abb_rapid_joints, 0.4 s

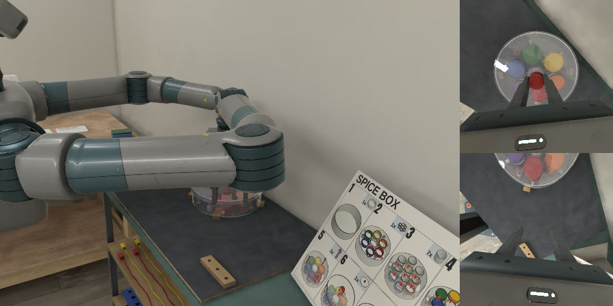R joints 98 43 -93 113 -84 91 18, 551 -206 132, 1 0 -100, 79 -62 1, 70. L joints 91 11 -90 77 -90 90 -64, 667 -5 83, 0 0 -100, 77 -64 0, 36. Torso joints 671. Base. Camera 4 -1057 646, 50 79 -35, 85 -53 2
T_ROB_R: MoveAbsJ [98.4,43.3,-92.6,113.1,-83.6,90.5,17.8], vmax, fine, tool0;
T_ROB_R: g_MoveTo 69.7;
T_ROB_L: MoveAbsJ [90.5,11.0,-89.9,76.9,-89.9,90.2,-64.2], vmax, fine, tool0;
T_ROB_L: g_MoveTo 36.5;
Set_torso [671.4];
Set_base [0.0,0.0,0.0];

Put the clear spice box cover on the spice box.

T_ROB_R: MoveAbsJ [98.4,43.0,-92.6,112.3,-83.4,90.6,17.2], vmax, fine, tool0;
T_ROB_L: MoveAbsJ [89.5,10.8,-90.4,76.1,-90.3,89.5,-64.7], vmax, fine, tool0;
T_ROB_L: g_MoveTo 23.8;
Set_torso [669.5];
Set_base [0.1,0.0,0.0];
